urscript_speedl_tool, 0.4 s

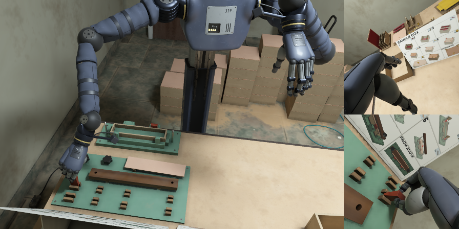R -331 841 624, -34 94 -1, -13 -6 -99, 3, tips 15 33 124, 16 57 126, 7 44 64, -10 41 57, -21 41 52. L 338 439 683, 0 100 0, -14 0 99, 96, tips 15 12 123, 21 -106 124, 4 -106 125, -13 -107 122, -28 -104 102. Base. Camera 902, 2 65 76, 100 -3 0

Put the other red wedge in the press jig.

speedl(in_tool([-0.025, -0.001, -0.069, 0.00, 0.00, 0.00]), a=5) # right
rq_move(255) # right
set_thumb([0.000, 0.000, 0.000]) # right
set_index([0.000, 0.000, 0.000]) # right
set_middle([0.000, 0.000, 0.000]) # right
set_ring([0.000, 0.004, -0.002]) # right
set_little([-0.001, 0.003, -0.002]) # right
speedl(in_tool([0.000, 0.000, 0.000, 0.00, 0.00, 0.00]), a=5) # left
rq_move(0) # left
set_thumb([0.000, 0.000, 0.000]) # left
set_index([0.000, 0.000, 0.000]) # left
set_middle([0.000, 0.000, 0.000]) # left
set_ring([0.000, 0.000, 0.000]) # left
set_little([0.000, 0.000, 0.000]) # left
set_base([0.000, 0.000, 0.000])
